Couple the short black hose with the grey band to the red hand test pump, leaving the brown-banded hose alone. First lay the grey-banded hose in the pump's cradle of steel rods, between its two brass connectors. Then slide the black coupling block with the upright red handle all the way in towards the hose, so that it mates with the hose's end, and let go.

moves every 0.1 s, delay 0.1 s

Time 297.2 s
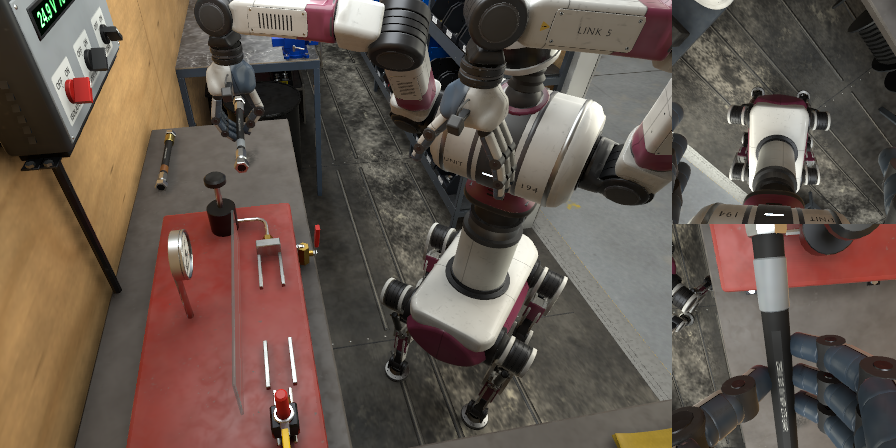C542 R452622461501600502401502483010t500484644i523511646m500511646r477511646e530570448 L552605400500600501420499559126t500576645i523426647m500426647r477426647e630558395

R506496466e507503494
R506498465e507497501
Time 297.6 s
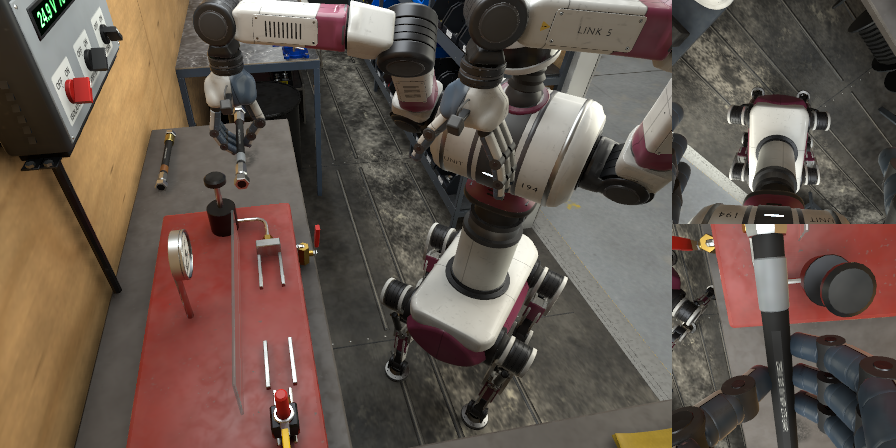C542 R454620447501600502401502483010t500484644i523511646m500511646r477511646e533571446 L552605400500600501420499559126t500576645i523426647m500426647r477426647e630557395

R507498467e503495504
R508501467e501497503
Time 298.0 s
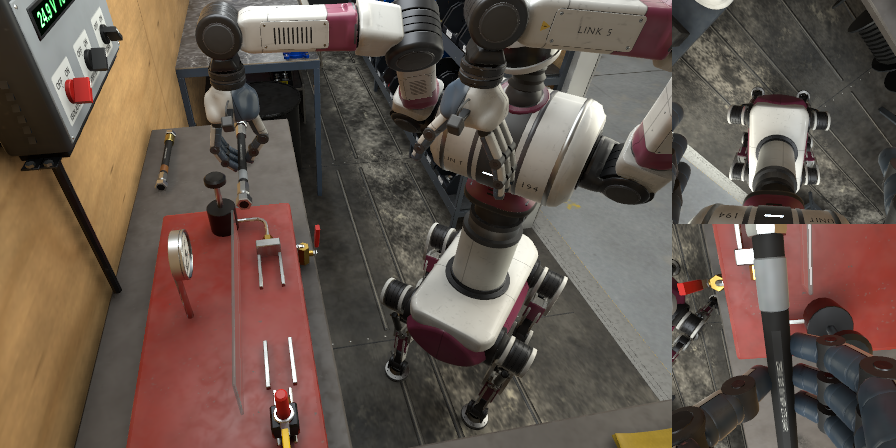C542 R457620434501600502401502483010t500484644i523511646m500511646r477511646e535569448 L552605400500600501420499559126t500576645i523426647m500426647r477426647e630557395

R512506468e503496504
R514507468499500502500e504496503
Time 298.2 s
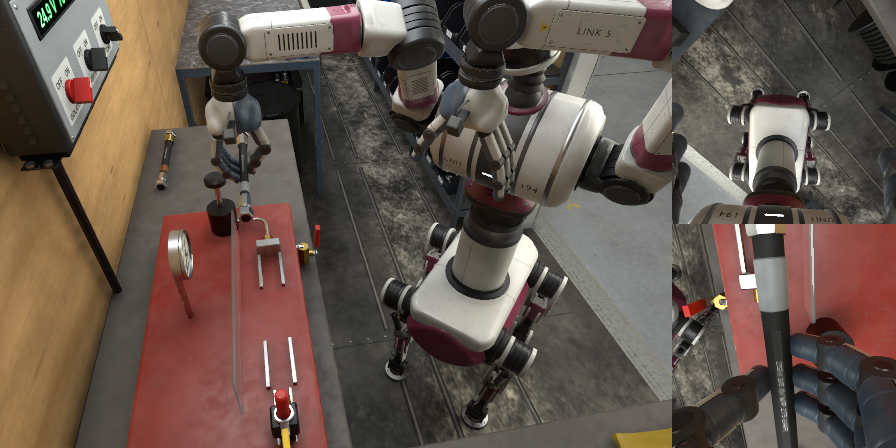C542 R459622425501600503401501483010t500484644i523511646m500511646r477511646e535568448 L551605400500600501420499559126t500576645i523426647m500426647r477426647e630558395

R514510468e504498502
R513511468499500502500e504500499
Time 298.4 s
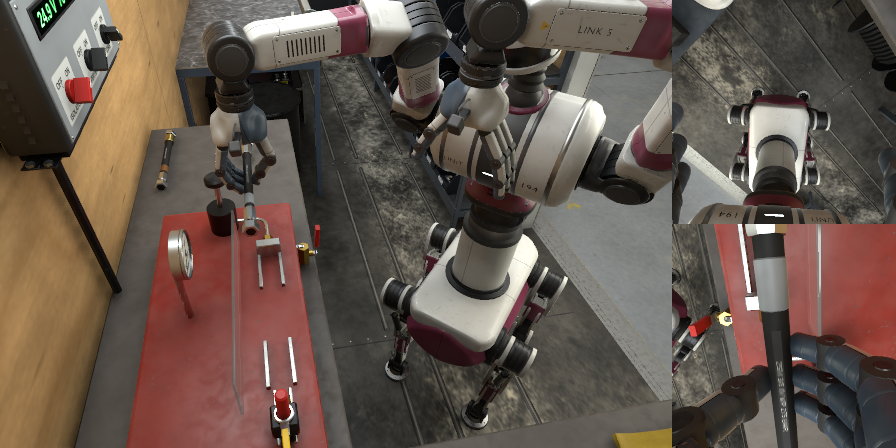C542 R461623420500600503401501483010t500484644i523511646m500511646r477511646e536568449 L552605400500600501420499559126t500576645i523426647m500426647r477426647e630557395

R513512470499500502500e502501498
R513512471499500502500e500500500
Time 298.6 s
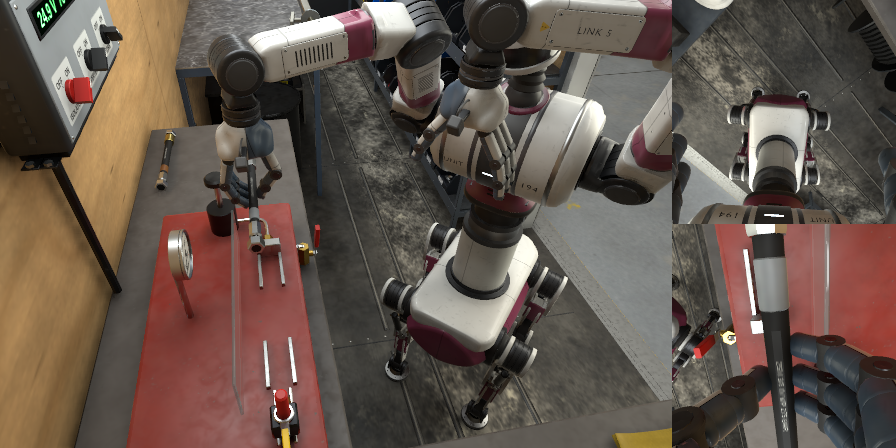C542 R464626412498600502401499483010t500484644i523511646m500511646r477511646e536568449 L552605400500600501420499559126t500576645i523426647m500426647r477426647e630557395

R512513472499500502500e498502498
R511514471e497505496
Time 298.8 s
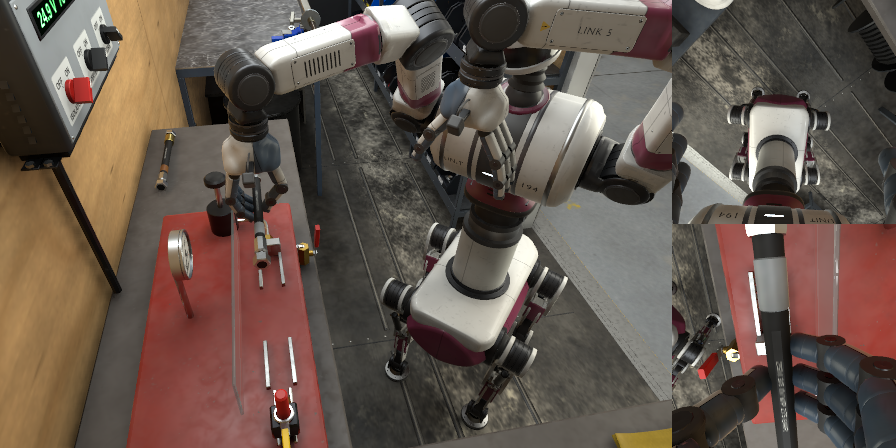C542 R467629405497600502401497483010t500484644i523511646m500511646r477511646e536568448 L552605400500600501420499559126t500576645i523426647m500426647r477426647e630557395

R511515470499500502500e496507493
R509516470e497510490
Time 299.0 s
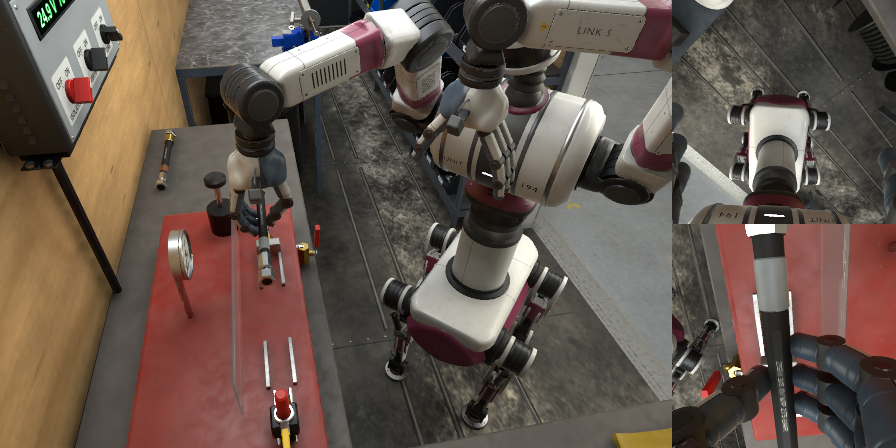C542 R469632399496600501401496483010t500484644i523511646m500511646r477511646e536569447 L552605400500600501420499559126t500576645i523426647m500426647r477426647e630558395

R508517471499500502500e494511489
R507519471e491512491
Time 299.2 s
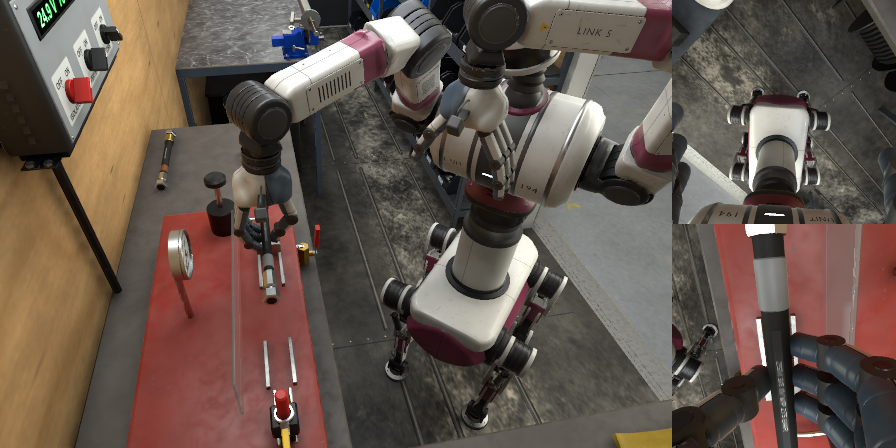C542 R471635394494600501402495483010t500484644i523511646m500511646r477511646e535571445 L552605400500600501420499559126t500576645i523426647m500426647r477426647e630558395

R505520473499500502500e491512491
R504519477e493511493
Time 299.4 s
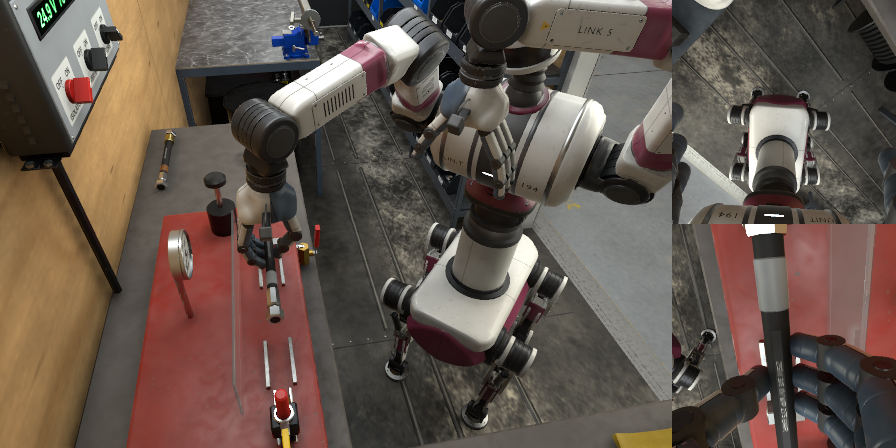C542 R473640387493600501402493483010t500484644i523511646m500511646r477511646e533574443 L552605400500600501420499559126t500576645i523426647m500426647r477426647e630557395

R505516482e494510494
R504513487500500501500e494508495
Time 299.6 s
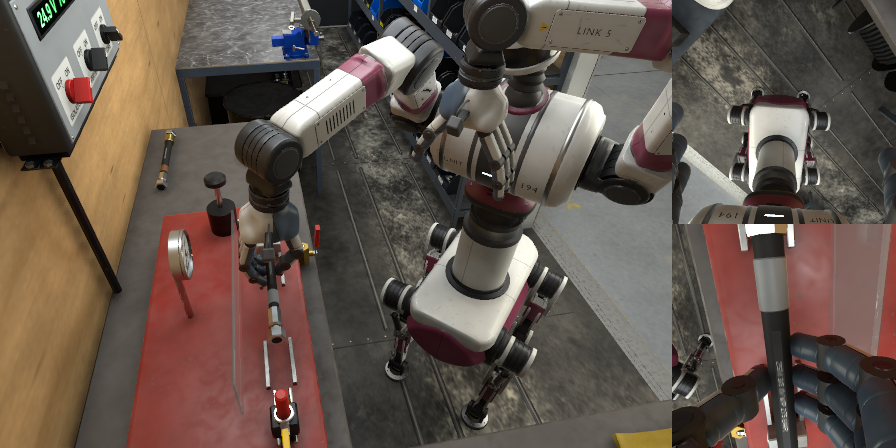C542 R474644381492600501402492483010t500484644i523511646m500511646r477511646e532577441 L551605400500600501420499559126t500576645i523426647m500426647r477426647e630557395

R503512489e494506498
R501509492
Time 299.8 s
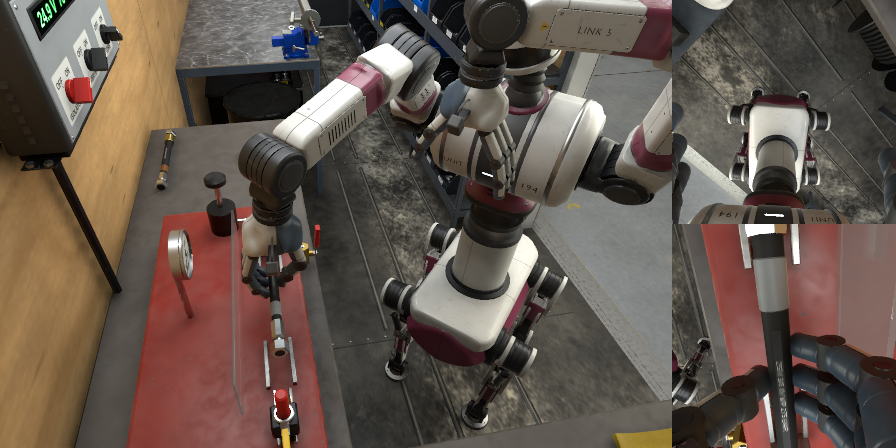C542 R474647378491600501402492483010t500484644i523511646m500511646r477511646e530579440 L552605400500600501420499559126t500576645i523426647m500426647r477426647e630557395

R501506494
R501502497499500500500
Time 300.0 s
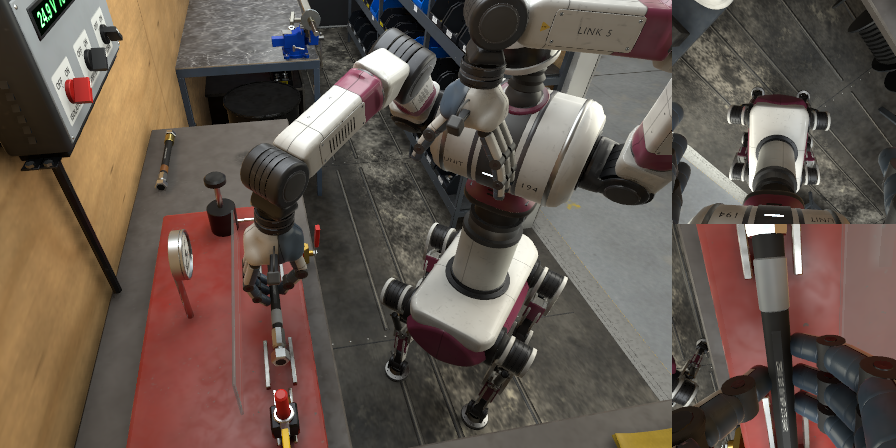C542 R475650377491600501402491483010t500484644i523511646m500511646r477511646e529580439 L552605400500600501420499559126t500576645i523426647m500426647r477426647e630558395

hold
hold
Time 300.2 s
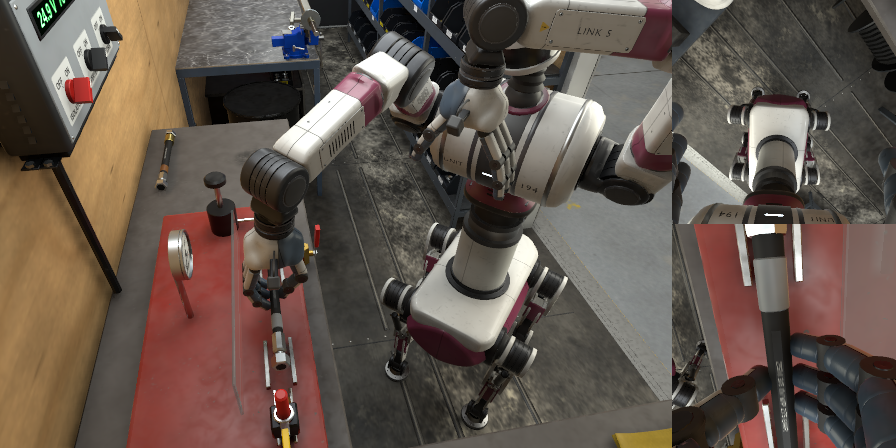C542 R475650376491600501402491483010t500484644i523511646m500511646r477511646e529581439 L552605400500600501420499559126t500576645i523426647m500426647r477426647e630558395

hold
R499502500
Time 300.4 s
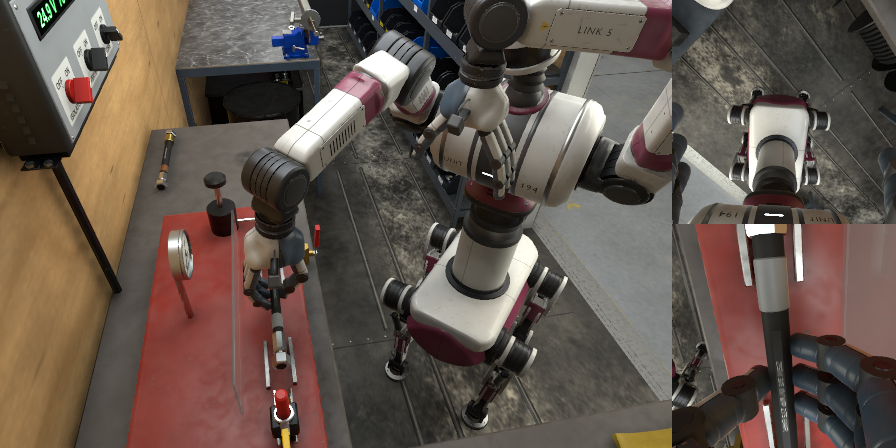C542 R475650376491600500402491484010t500484644i523511646m500511646r477511646e529580439 L552605400500600501420499559126t500576645i523426647m500426647r477426647e630557395

R498506501
R497509502
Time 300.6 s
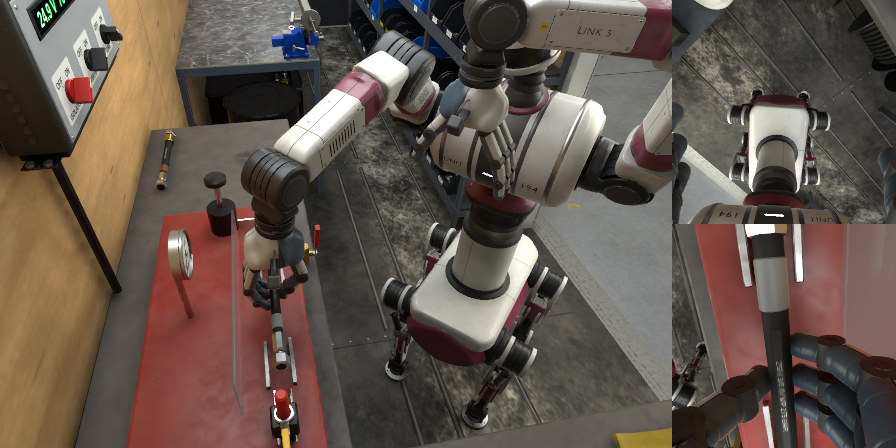C542 R475651376491600500402491484010t500484644i523511646m500511646r477511646e529580439 L552605400500600501420499559126t500576645i523426647m500426647r477426647e630558395

R497511502
R498511501
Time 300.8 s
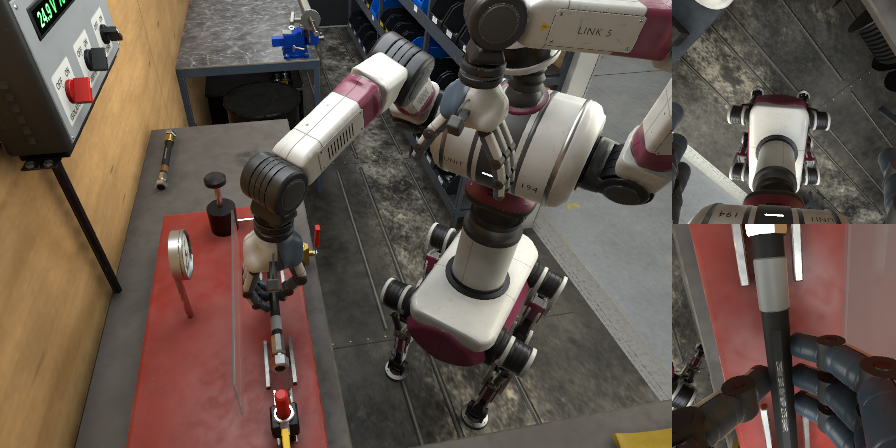C542 R474653376491600500402491484010t500484644i523511646m500511646r477511646e528581439 L552605400500600501420499559126t500576645i523426647m500426647r477426647e630558395

R500512501
R500511501
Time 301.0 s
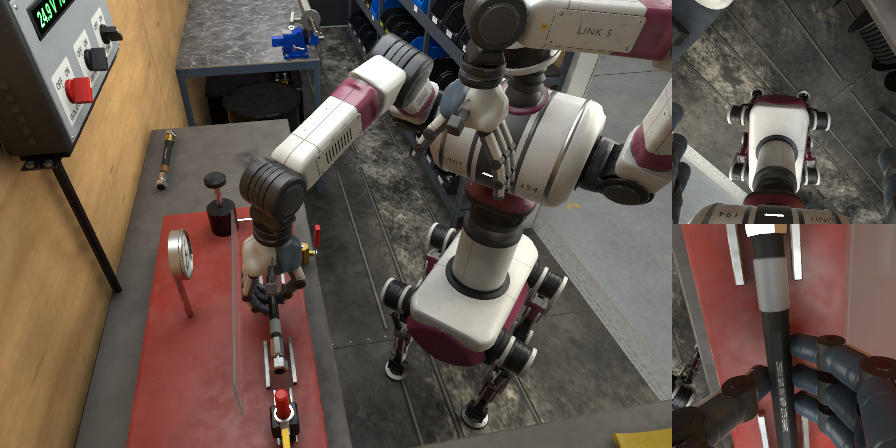C542 R474655376491600500402491483010t500484644i523511646m500511646r477511646e528582438 L552605400500600501420499559126t500576645i523426647m500426647r477426647e630558395

R500509501
R500507501
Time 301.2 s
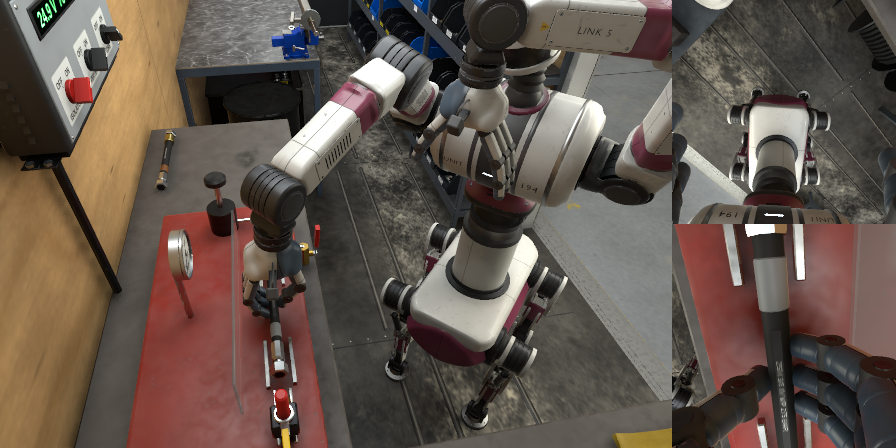C542 R474658377491600500402491484010t500484644i523511646m500511646r477511646e528582438 L552605400500600501420499559126t500576645i523426647m500426647r477426647e630558395

R501506501
R501505500
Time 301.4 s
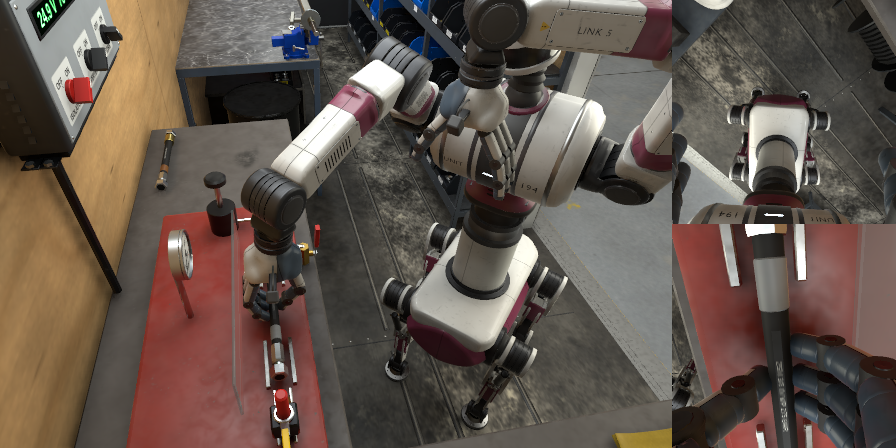C542 R473660377491600500402491483010t500484644i523511646m500511646r477511646e528583438 L552605400500600501420499559126t500576645i523426647m500426647r477426647e630558395

R500504500
hold
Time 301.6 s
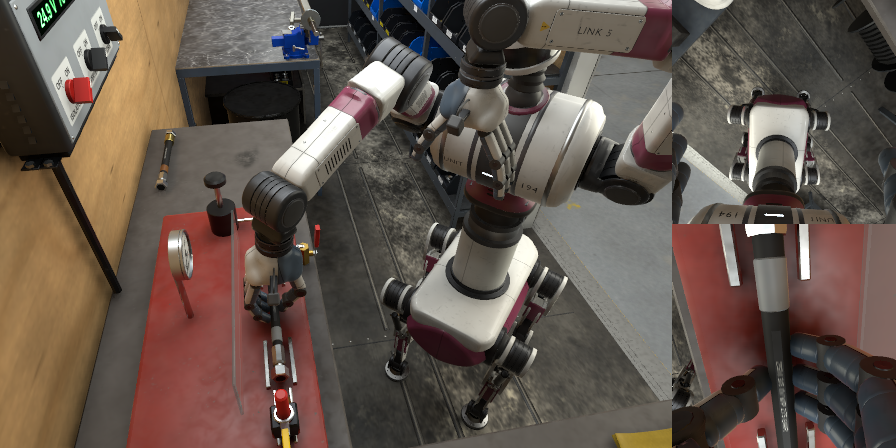C542 R474661377491600500402491483010t500484644i523511646m500511646r477511646e528583437 L552605400500600501420499559126t500576645i523426647m500426647r477426647e630558395

R500501500
hold
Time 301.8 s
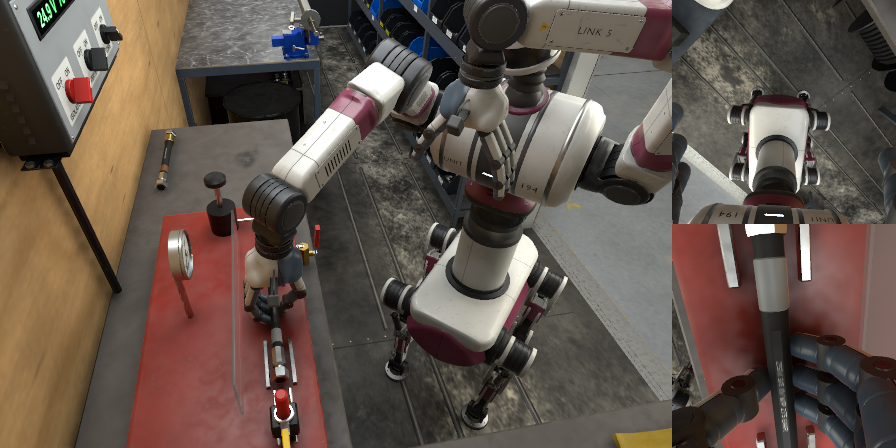C542 R474662377491600500402491483010t500484644i523511646m500511646r477511646e528583437 L552605400500600501420499559126t500576645i523426647m500426647r477426647e630558395

hold
hold
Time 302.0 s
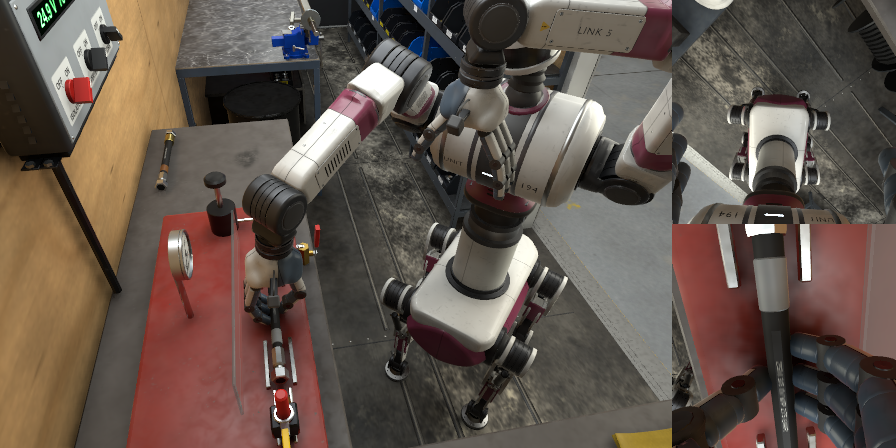C542 R474662377491600500402491484010t500484644i523511646m500511646r477511646e528583437 L552605400500600501420499559126t500576645i523426647m500426647r477426647e630558395

R500500500t500510496i500494498m500494498r500494498
Rt500501500i500499500m500499500r500499500
Rt500498500i500501500m500501500r500501500
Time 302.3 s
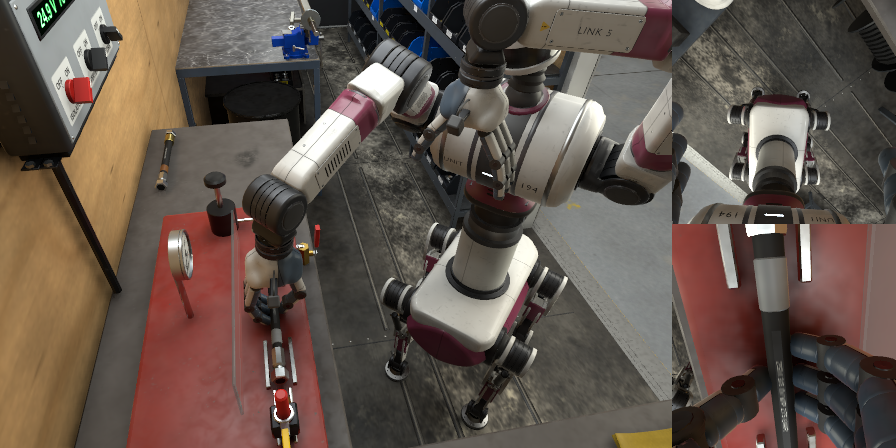C542 R474662377491600500402491483010t500484644i523512646m500512646r477512646e528583437 L552605400500600501420499559126t500576645i523426647m500426647r477426647e630558395

Rt500497500i500503500m500503500r500503500
Rt500496499i500503499m500504499r500504499
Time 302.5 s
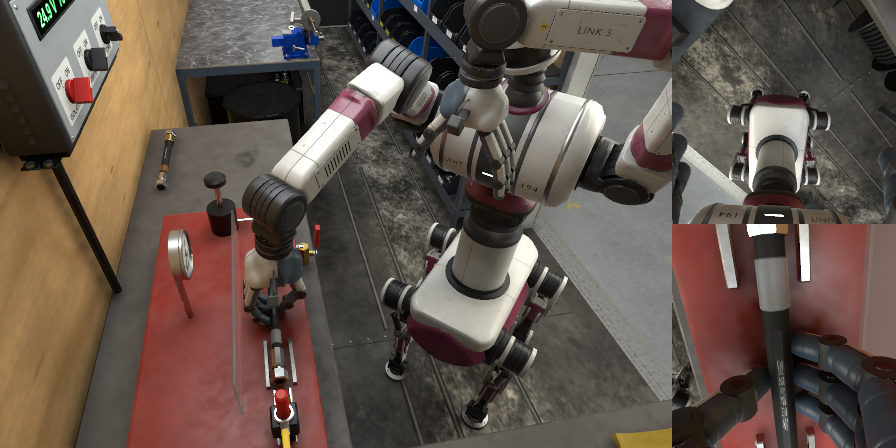C542 R473662377491600500402491483013t500483645i523513647m500513647r477513647e527583437 L552605400500600501420499559126t500576645i523426647m500426647r477426647e630557395

Rt500492500i500508499m500508499r500508499
Rt500491501m500507500r500507500
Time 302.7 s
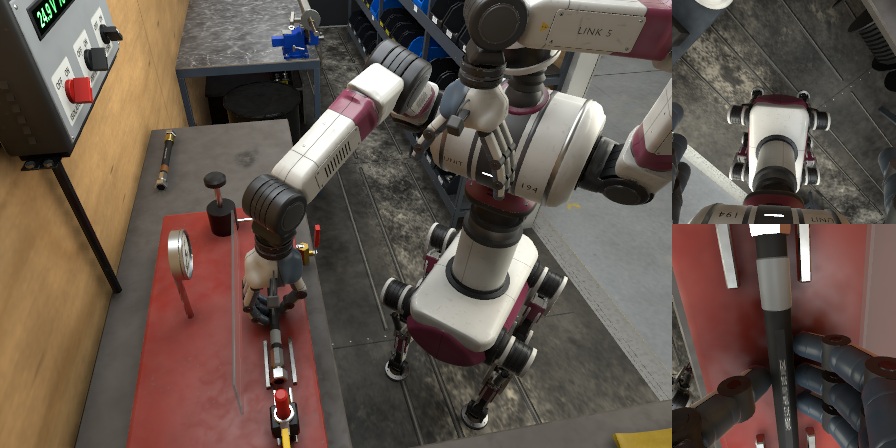C542 R473662377491600500402491484016t500481644i523515646m500515646r477515646e527583437 L552605400500600501420499559126t500576645i523426647m500426647r477426647e630558395

Rt500492501
Rt500493501i500503501
